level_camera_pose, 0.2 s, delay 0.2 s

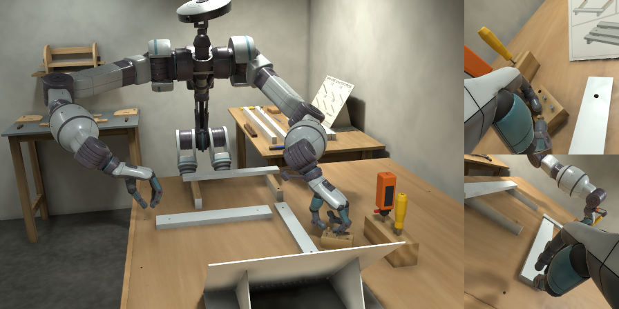R -305 617 1383, 19 98 3, 97 -20 16, 8, tips 22 44 154, 30 73 155, 6 72 154. L 280 663 1230, 0 100 0, -82 0 57, 9, tips 24 -38 133, 26 -79 135, 9 -54 93. Base. Camera 1496, -1 31 95, 100 3 0
R424654596519598503597480516008t500500500i500500500m500500500 L570666557500600500418500557009t500500500i500500500m500500500 B500500500

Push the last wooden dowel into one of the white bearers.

Rm500499500 L570666557500600500418500557002t500495500i501505500
